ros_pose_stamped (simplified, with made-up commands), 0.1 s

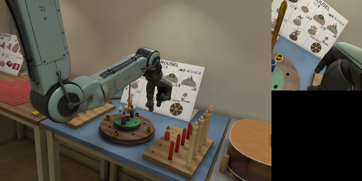R 610 -80 151, 6 2 -100, 99 -13 6, 21, tips 20 28 149, 20 85 151, 8 52 89, -14 48 80. Base. Camera -221 -413 527, 84 43 -34, 48 -87 7
pose: {position: {x: 0.6101, y: -0.0799, z: 0.1511}, orientation: {x: 0.750, y: 0.660, z: 0.030, w: 0.012}}
gripper: {position: 0.0213}
thumb: {thumb_x: 0.0196, thumb_y: 0.0281, thumb_z: 0.1487}
index: {index_x: 0.0197, index_y: 0.0847, index_z: 0.1506}
middle: {middle_x: 0.0078, middle_y: 0.0524, middle_z: 0.0894}
ring: {ring_x: -0.0135, ring_y: 0.0484, ring_z: 0.0799}
base: {forward: 0.0000, left: 0.0000, turn_left: 0.000}

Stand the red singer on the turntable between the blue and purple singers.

pose: {position: {x: 0.6059, y: -0.1012, z: 0.1480}, orientation: {x: 0.835, y: 0.550, z: 0.025, w: 0.019}}
gripper: {position: 0.0214}
thumb: {thumb_x: 0.0198, thumb_y: 0.0278, thumb_z: 0.1487}
index: {index_x: 0.0195, index_y: 0.0842, index_z: 0.1505}
middle: {middle_x: 0.0077, middle_y: 0.0526, middle_z: 0.0898}
ring: {ring_x: -0.0135, ring_y: 0.0483, ring_z: 0.0793}
